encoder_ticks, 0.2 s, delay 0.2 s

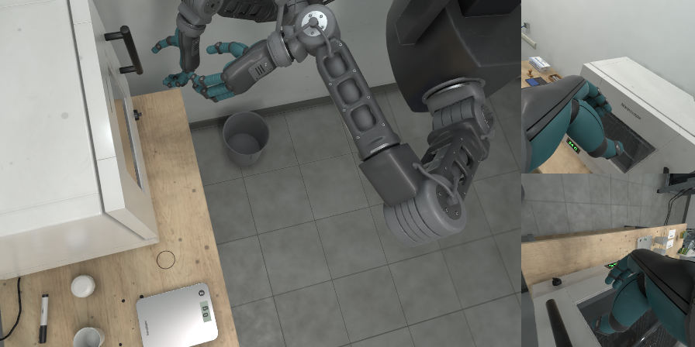R joints 53 -4 -20 81 25 -101 -109, 670 -46 1297, 76 -12 -63, -36 73 -58, 60, tips 15 10 124, 21 84 126, 4 84 125, -12 85 122. L joints 126 40 -99 116 58 -83 154, 581 95 1525, 68 -47 -55, -56 -83 1, 52, tips 15 -13 124, 21 -80 125, 4 -81 125, -12 -81 121. Torso joints 574. Base. Camera 608 504 2235, -14 -25 -96, -98 15 10
2651,1999,1817,2974,2335,898,812,60,15,10,124,21,84,126,4,84,125,-12,85,122,3480,2507,918,3369,2705,1102,3799,52,15,-13,124,21,-80,125,4,-81,125,-12,-81,121,574,0,0,2048

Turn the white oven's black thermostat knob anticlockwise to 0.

2656,1998,1819,2974,2336,894,813,60,15,10,124,21,84,126,4,85,125,-12,85,122,3482,2506,922,3365,2709,1101,3794,52,15,-13,125,21,-80,125,4,-81,125,-12,-81,121,531,0,0,2048
